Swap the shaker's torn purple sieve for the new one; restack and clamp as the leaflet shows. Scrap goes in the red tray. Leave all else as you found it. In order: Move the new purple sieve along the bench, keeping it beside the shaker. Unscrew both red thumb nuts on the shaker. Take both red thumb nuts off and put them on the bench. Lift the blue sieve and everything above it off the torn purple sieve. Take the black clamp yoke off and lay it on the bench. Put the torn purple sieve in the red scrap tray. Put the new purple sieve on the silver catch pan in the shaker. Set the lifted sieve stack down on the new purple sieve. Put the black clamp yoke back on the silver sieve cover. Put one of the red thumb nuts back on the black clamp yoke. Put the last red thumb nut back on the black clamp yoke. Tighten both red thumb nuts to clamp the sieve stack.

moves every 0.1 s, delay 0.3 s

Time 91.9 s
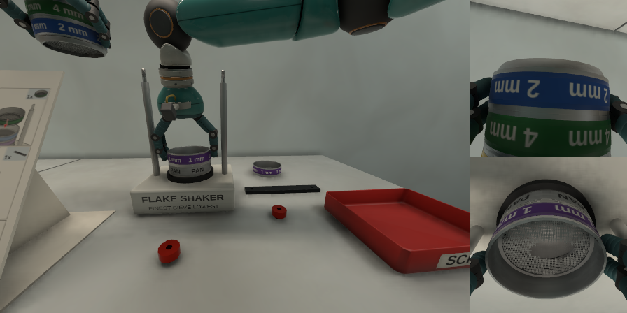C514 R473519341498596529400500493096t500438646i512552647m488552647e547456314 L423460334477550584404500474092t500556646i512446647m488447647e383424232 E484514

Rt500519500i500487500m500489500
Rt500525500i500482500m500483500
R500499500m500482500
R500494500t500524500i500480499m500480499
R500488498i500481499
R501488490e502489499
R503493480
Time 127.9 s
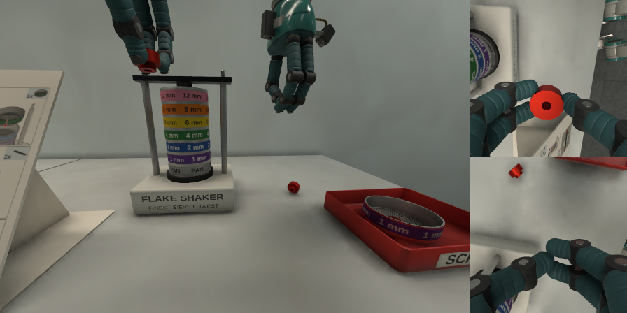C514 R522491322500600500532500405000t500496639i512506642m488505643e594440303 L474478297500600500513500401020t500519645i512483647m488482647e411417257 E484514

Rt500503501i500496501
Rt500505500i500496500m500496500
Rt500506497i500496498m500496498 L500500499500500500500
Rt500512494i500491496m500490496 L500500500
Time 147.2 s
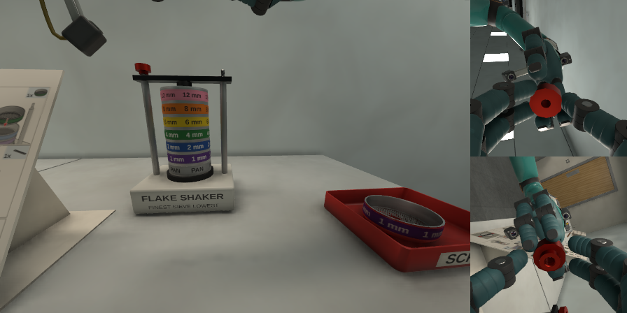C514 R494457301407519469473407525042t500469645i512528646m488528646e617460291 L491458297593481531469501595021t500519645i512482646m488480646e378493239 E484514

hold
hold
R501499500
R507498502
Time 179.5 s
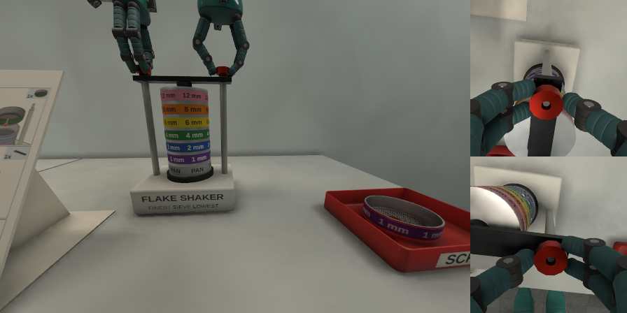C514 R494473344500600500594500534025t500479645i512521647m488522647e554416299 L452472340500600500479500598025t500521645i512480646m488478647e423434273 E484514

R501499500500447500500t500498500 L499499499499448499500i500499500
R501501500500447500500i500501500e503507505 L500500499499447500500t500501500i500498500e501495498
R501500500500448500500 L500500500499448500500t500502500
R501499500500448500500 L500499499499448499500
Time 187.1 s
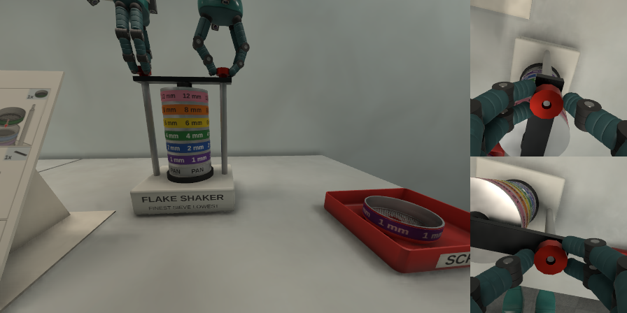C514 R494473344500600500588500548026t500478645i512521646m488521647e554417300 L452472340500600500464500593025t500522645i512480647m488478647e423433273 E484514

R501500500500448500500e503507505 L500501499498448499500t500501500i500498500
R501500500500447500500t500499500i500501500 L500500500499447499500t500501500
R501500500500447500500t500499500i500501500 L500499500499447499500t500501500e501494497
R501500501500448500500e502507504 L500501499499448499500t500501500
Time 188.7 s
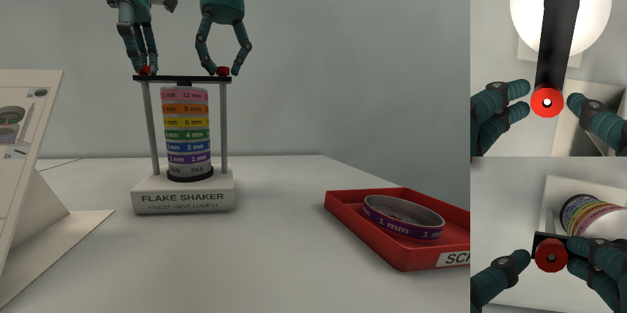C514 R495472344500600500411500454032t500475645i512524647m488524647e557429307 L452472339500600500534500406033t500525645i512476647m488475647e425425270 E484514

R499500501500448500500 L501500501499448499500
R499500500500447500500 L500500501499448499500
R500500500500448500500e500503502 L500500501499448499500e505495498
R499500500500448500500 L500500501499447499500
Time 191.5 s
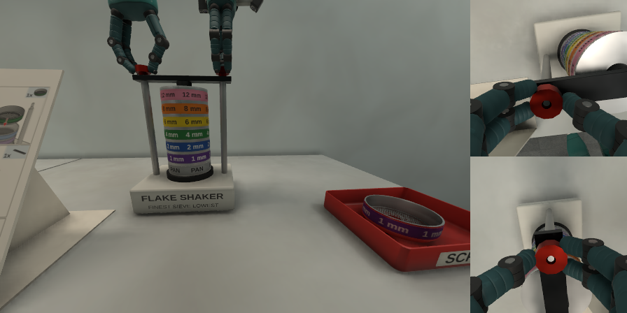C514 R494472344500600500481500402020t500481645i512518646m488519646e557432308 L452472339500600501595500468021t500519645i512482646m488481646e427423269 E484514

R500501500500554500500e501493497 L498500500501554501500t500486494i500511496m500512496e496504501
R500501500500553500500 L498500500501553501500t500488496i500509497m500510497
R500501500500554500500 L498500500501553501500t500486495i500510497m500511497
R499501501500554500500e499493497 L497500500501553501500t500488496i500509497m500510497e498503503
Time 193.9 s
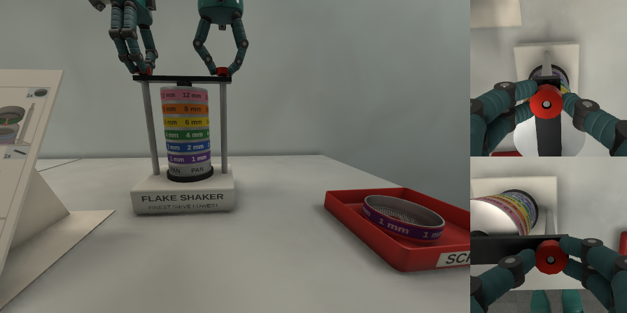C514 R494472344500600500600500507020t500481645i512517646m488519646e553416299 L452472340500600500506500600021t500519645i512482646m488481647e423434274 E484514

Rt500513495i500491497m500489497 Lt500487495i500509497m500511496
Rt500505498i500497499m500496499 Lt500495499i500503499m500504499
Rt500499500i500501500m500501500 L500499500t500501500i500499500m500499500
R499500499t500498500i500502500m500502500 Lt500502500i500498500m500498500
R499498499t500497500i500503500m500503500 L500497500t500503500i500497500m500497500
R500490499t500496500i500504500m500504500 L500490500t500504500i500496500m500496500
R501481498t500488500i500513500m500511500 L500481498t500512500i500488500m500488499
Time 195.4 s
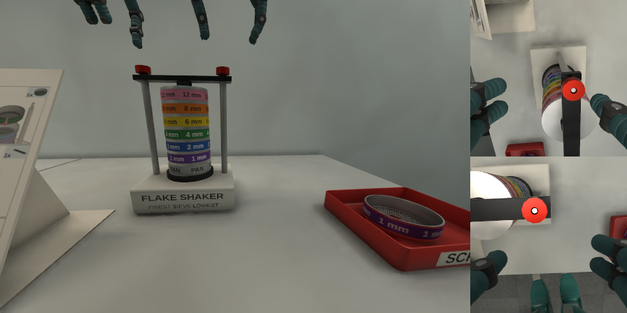C514 R500459333500600500600500507077t500452645i512547647m488547647e562408293 L448458329499600500507500600077t500548646i512453647m488454647e415426266 E484514

R504499493 L497500492
R501500498
L500501501500500500500
hold
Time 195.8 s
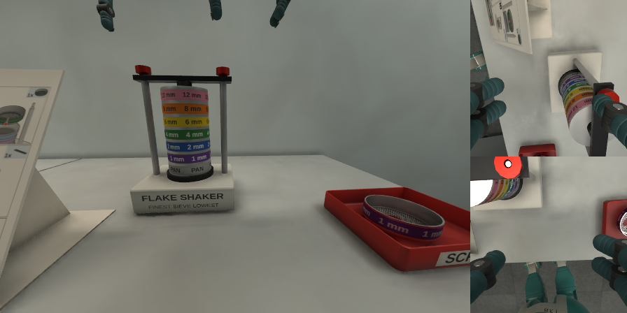C514 R506457322500600501600500507079t500451645i512548647m488548647e573406289 L443457317500600500507500600079t500549646i512452647m488453647e403425258 E484514

L500500500
hold
hold
hold
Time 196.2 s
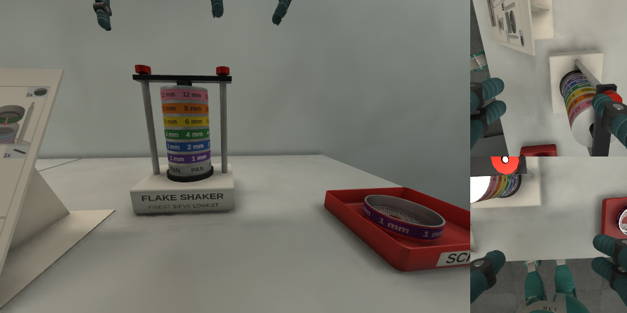C514 R506457322500600500600500507079t500451645i512548647m488548647e573406289 L443457317500600500507500600079t500549646i512452647m488453647e403425258 E484514

hold
hold
hold
hold
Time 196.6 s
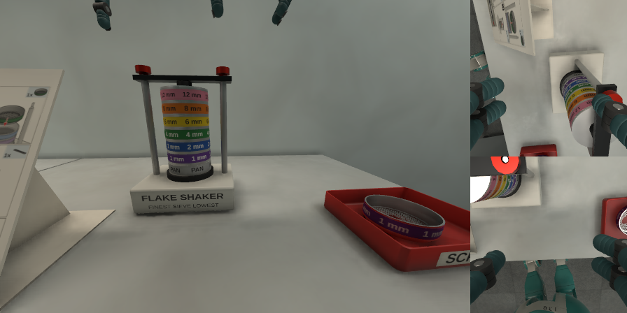C514 R506457322500600500600500507079t500451645i512548647m488548647e573406289 L443457317500600500507500600079t500549646i512452647m488453647e403425258 E484514

hold
hold
hold
hold
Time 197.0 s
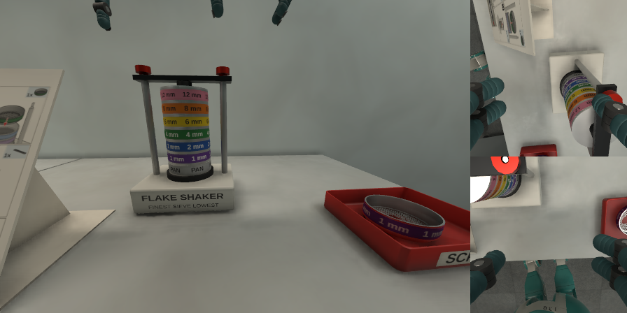C514 R506457322500600500600500507079t500451645i512548647m488548647e573406289 L443457317500600500507500600079t500549646i512452647m488453647e403425258 E484514

done
